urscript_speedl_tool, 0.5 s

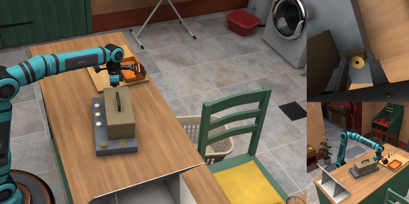R -133 1242 1406, 5 97 -25, -10 26 96, 34. Base. Camera 1312, 4 67 74, 100 -5 0

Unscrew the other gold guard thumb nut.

speedl(in_tool([0.000, 0.001, 0.000, 0.00, 0.00, 1.01]), a=5)
rq_move(211)
set_base([0.000, 0.000, 0.000])
